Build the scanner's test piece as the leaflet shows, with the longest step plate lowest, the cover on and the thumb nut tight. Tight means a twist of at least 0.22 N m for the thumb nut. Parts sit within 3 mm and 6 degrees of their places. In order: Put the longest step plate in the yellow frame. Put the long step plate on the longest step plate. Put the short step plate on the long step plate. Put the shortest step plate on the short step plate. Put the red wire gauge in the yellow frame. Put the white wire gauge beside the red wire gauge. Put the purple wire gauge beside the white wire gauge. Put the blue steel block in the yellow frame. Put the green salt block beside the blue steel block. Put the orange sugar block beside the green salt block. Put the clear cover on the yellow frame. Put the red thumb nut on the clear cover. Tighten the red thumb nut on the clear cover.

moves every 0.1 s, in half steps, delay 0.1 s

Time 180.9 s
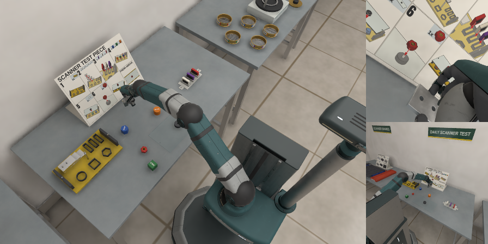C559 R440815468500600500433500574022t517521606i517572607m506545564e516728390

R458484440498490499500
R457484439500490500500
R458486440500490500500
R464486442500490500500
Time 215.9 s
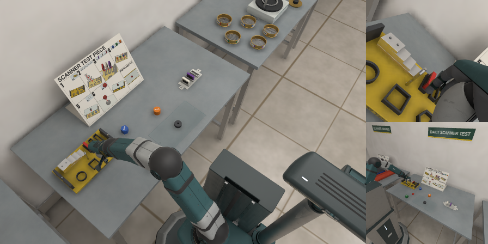C559 R418811385499600500421499561044t515506624i515587626m506544574e496701330

hold
hold
B499500500
B494500500
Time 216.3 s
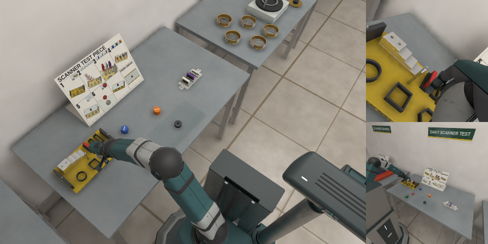C559 R418811385500600500421500561044t515506624i515587626m506544574e497701330

B487500500
B480500500
B473500500
B466500500
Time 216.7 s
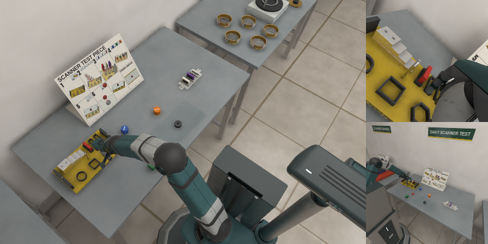C559 R422811390500600500421500561044t515506624i515587626m506544574e500701334

B460500500
B455500500
B450500500
B444500500
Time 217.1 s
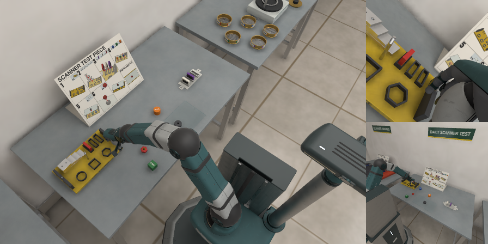C559 R433811404500600500421500561044t515506624i515587626m506544574e510701347

B440500500
B436500500
B433500500
B431500500
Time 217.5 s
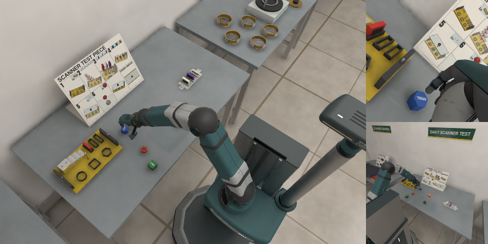C559 R449811425500600500421500561044t515506624i515587626m506544574e525701367

B429500500
B427500500
B426500500
B426500500
